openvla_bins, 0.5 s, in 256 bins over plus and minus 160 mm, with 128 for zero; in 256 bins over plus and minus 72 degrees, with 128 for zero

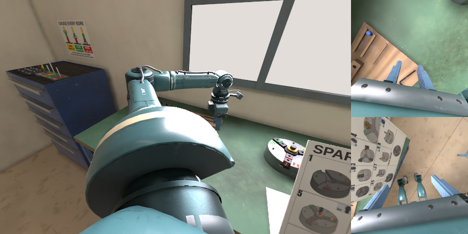R 452 174 19, 0 83 56, 18 55 -82, 110. L 189 34 643, 6 83 55, -5 56 -83, 41. Base. Head 80 34. Camera 487, 0 -83 -56

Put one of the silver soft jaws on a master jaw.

128 128 128 128 128 128 255 27 108 171 128 129 131 96 128 128 128 128 128
